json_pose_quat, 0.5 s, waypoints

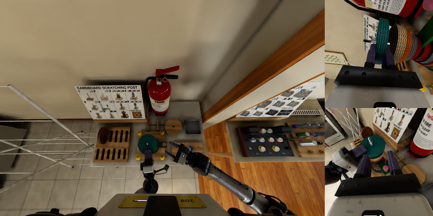R 225 -39 282, 43 85 -29, 89 -45 1, 42. L 205 85 215, 99 12 0, 0 -1 -100, 18. Base. Head 0 69. Camera 216 0 914, 36 0 -93, 0 -100 0
{"right": {"position": [0.225, -0.039, 0.282], "rotation": [0.311, -0.682, -0.422, -0.509], "gripper": 0.042}, "left": {"position": [0.205, 0.085, 0.215], "rotation": [0.526, -0.531, 0.467, -0.472], "gripper": 0.018}, "base": [0.000, 0.000, 0.000], "head": [0.001, 1.201]}

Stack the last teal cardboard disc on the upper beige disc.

{"right": {"position": [0.225, -0.040, 0.282]}, "left": {"position": [0.196, 0.084, 0.215], "rotation": [0.525, -0.532, 0.466, -0.473], "gripper": 0.024}}
